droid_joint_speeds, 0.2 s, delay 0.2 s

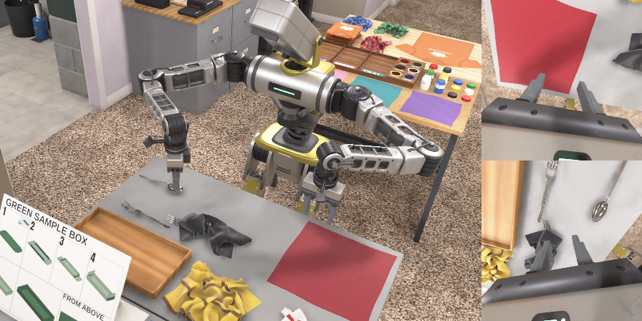R joints 82 43 -82 100 -96 93 -69, 457 -186 962, 0 0 -100, -83 -56 0, 40. L joints 80 63 -74 115 89 -98 52, 395 270 998, 0 -1 -100, 1 -100 1, 63. Torso joints 432. Base. Camera 1433 566 1952, -71 -38 -59, -50 86 5

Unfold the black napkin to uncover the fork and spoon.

[0.00, -0.04, -0.01, -0.06, -0.01, -0.01, -0.20, 0.64, -0.07, -0.51, -0.08, -0.33, -0.18, 0.05, 0.30, 0.58, 0.000, 0.000, 0.000, 0.00]
